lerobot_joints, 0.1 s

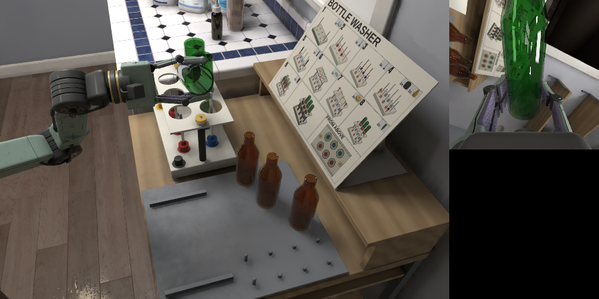R joints -47 61 44 129 -20 -78 -150, 821 16 1162, 100 -4 -3, 5 41 91, 56. Torso joints 621. Base. Camera 689 -602 1582, 21 68 -70, 96 -28 1
{"j1.pos": -46.6, "j2.pos": 60.6, "j3.pos": 44.3, "j4.pos": 128.8, "j5.pos": -20.1, "j6.pos": -78.0, "j7.pos": -149.5, "grip.pos": 47, "t1.pos": 620.8, "forward.pos": 0.0, "left.pos": 0.0, "turn_left.pos": 0.0}

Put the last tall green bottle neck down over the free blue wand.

{"j1.pos": -36.3, "j2.pos": 60.2, "j3.pos": 28.3, "j4.pos": 122.0, "j5.pos": -21.6, "j6.pos": -80.9, "j7.pos": -155.7, "grip.pos": 39, "t1.pos": 620.7, "forward.pos": -0.1, "left.pos": -0.1, "turn_left.pos": 0.0}
